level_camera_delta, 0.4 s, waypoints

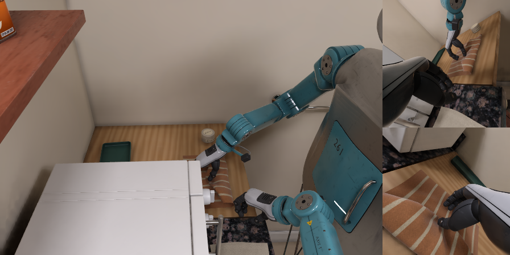R 55 778 744, 2 100 1, -99 2 -13, 34, tips 14 37 124, 21 86 126, 4 86 125. L 160 704 535, -18 97 17, 72 25 -65, 18, tips 15 -31 125, 21 -63 126, 4 -63 125. Base. Camera 1704, 0 60 80, 100 0 0

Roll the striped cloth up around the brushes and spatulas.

R500502500500500499501t499500500m500500500 L499500499500500500501t500501500i500500500m500500500 B500500500
